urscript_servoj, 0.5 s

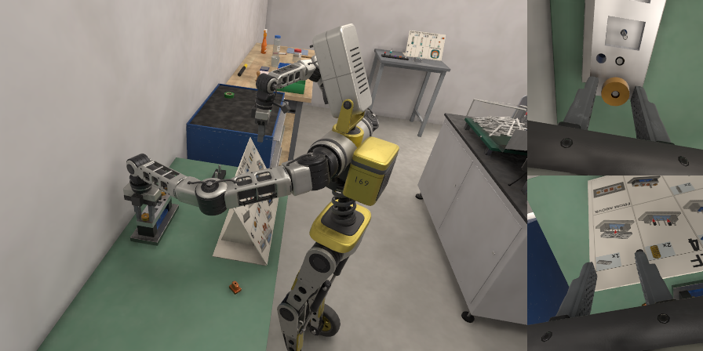R joints 120 15 -98 99 -61 85 -124, 366 4 302, 0 0 -100, -42 91 0, 44. L joints 71 51 -69 55 -103 88 -68, 532 451 100, 0 0 -100, -94 -35 0, 38. Torso joints 486. Base. Camera -248 1038 910, 41 -73 -55, -83 -54 9
servoj([2.0972, 0.2538, -1.7171, 1.7309, -1.0670, 1.4906, -2.1594]) # right
rq_move(154) # right
servoj([1.2426, 0.8895, -1.2024, 0.9600, -1.8019, 1.5415, -1.1816]) # left
rq_move(167) # left
set_torso([0.486])
set_base([0.000, 0.000, 0.0000])

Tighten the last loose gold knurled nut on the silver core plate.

servoj([1.2310, 0.8899, -1.1798, 0.9647, -1.8153, 1.5493, -0.6845]) # left
rq_move(255) # left
set_base([0.000, 0.000, -0.0002])
